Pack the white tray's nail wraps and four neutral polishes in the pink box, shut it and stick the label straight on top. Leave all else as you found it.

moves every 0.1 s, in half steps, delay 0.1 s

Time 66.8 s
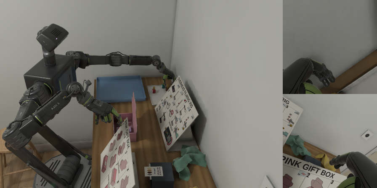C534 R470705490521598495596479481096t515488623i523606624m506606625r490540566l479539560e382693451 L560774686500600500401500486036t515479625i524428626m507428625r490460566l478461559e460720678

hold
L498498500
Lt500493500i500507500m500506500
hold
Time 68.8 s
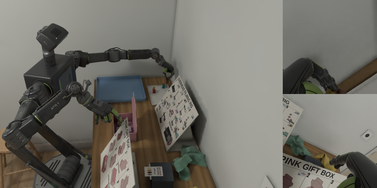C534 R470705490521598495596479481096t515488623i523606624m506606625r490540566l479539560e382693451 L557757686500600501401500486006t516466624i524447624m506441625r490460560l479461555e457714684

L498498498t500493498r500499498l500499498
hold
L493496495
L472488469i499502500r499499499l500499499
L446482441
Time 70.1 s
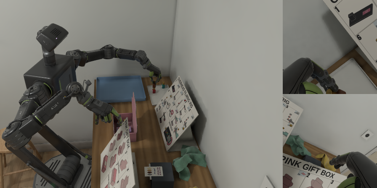C534 R470705490521598495596479481096t515488623i523606624m506606625r490540566l479539560e382693451 L527748652500600500401500488005t515465624i523448625m506441626r490457556l478459551e445714697

L433472420500508500500
L433476418498514502500
L429480421498522502500
L425484425500532502500
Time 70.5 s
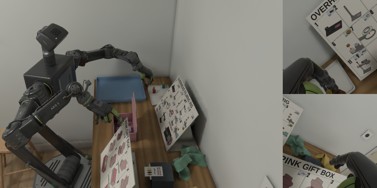C534 R470705489521598495596479481096t515488623i523606624m506606625r490540566l479539560e382693451 L513743634500600500400501495005t515465625i523448625m506441626r490457556l478459551e447713695

L424488429500544502500
L422490430500554502500
L420492430498558500500
L420492430498560500500e504496497
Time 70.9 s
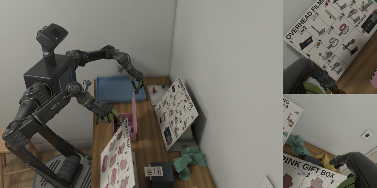C534 R470705489521598495596479481096t515488623i523606624m506606625r490540566l479539560e382693451 L496741618500600501405500530005t515465625i523448625m506441626r490457556l478459551e447714695

L424490433500558502500
L431490435500554502500
L444500429498546500500
L459508421498534500500t499491497i500502499
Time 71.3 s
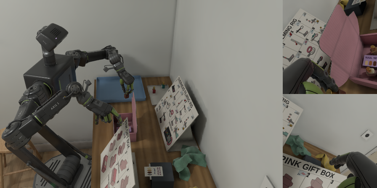C534 R470705489521598495596479481096t515488623i523606624m506606625r490540566l479539560e382693451 L480739603500600501425500567005t515465625i523448625m506441626r490457556l478459551e452715690

L472518415498520500500t499492497i500501499
L484524409500510500500m500507497
L491530406500500500500
L500530407498492500500e542520408
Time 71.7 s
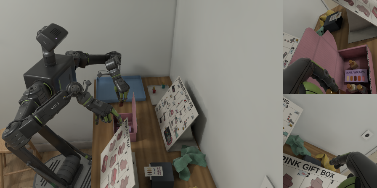C534 R470705489521598495596479480096t515488623i523606624m506606625r490540566l479539560e382693451 L475744583500600501435499576006t515465624i523448625m506441626r490457556l478459551e463720672

L502530409498490500500t499490497
L502530409500492498500t499489497i500502499m500508496
L500532413500492498500
L502540423498492500500m500509496
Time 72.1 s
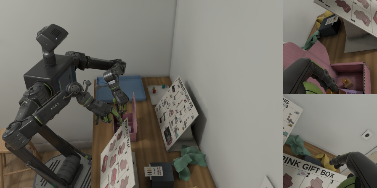C534 R470705489521598495596479480096t515488623i523606624m506606625r490540566l479539560e382694451 L476752562500600501431499572005t515465624i524448625m506441626r490457556l478459551e469725651

L502554451
L499560480
L498538498
L498512502
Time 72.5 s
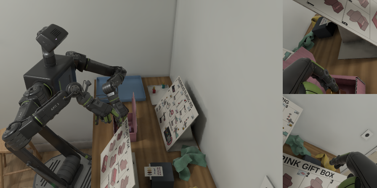C534 R470705489521598495596479480096t515488623i523606624m506606625r490540566l479539560e382693451 L476763553499600501429499570005t515465624i524448624m506441626r490457556l478459551e468731645

L498498502500498498500
L498498502
hold
hold
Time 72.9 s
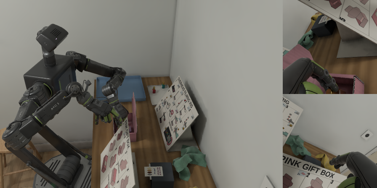C534 R470705489521598495596479481096t515488623i523606624m506606625r490540566l479539560e382693451 L476764553500600500428500569005t515465624i524448624m506441626r490457556l478459551e468731645

hold
L499498504
L499498506
hold
hold
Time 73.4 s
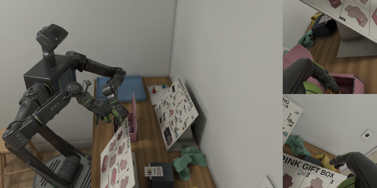C534 R470705489521598495596479480096t515488623i523606624m506606625r490540566l479539560e382693451 L477764553500600500428500569005t515465624i524448624m506441626r490457556l478459551e468731646

L499534504
L497566506e485528512
L497556506
L499526504
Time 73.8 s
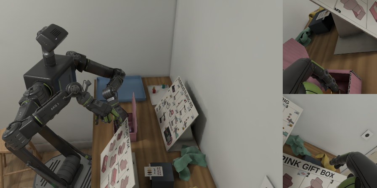C534 R470705489521598495596479481096t515488623i523606624m506606625r490540566l479539560e382693451 L476773554500600501428500569005t515465624i524448624m506441626r490457556l478459551e466735647

hold
L498500500t500491497i499501500m500507496
Lt500497499i500501500m500503499
Lt500501500i500499500m500499500
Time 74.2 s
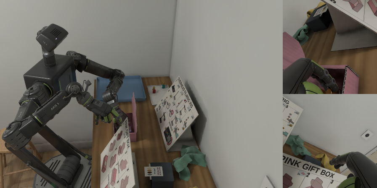C534 R470705489521598495596479481096t515488623i523606624m506606625r490540566l479539560e382693451 L476775554500600500428500569005t515465624i524448625m507441625r490457556l478459551e465736647

Lt500503500i500497500m500497500
Lt500505500i500494500m500495500
Lt500508500i502486501m500492500r500502503l500501504
Lt500505500i500488501m500495500r500503504l500501503
